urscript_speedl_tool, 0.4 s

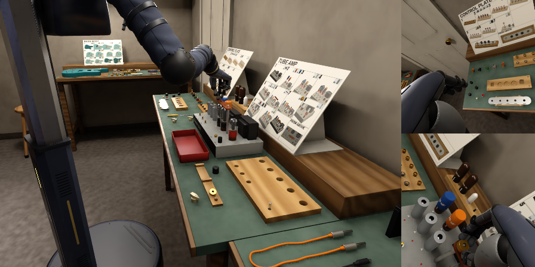R 79 270 1082, 6 99 8, 66 -10 75, 9, tips 9 35 123, 25 59 126, 6 58 124, -10 41 57, -21 41 52. L -352 -4 1444, 0 100 0, -72 0 -69, 96, tips 15 12 123, 21 -106 124, 4 -106 125, -13 -107 122, -28 -104 102. Base. Camera 450, 0 38 92, 100 0 0

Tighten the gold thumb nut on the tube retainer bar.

speedl(in_tool([-0.002, 0.001, -0.001, -0.01, -0.22, 2.07]), a=5) # right
rq_move(255) # right
set_thumb([0.000, 0.000, 0.000]) # right
set_index([0.000, 0.000, 0.000]) # right
set_middle([0.000, 0.000, 0.000]) # right
set_ring([0.000, 0.002, -0.002]) # right
set_little([-0.001, 0.002, -0.002]) # right
speedl(in_tool([0.000, 0.000, 0.000, 0.00, 0.00, 0.00]), a=5) # left
rq_move(0) # left
set_thumb([0.000, 0.000, 0.000]) # left
set_index([0.000, 0.000, 0.000]) # left
set_middle([0.000, 0.000, 0.000]) # left
set_ring([0.000, 0.000, 0.000]) # left
set_little([0.000, 0.000, 0.000]) # left
set_base([0.000, 0.000, 0.000])
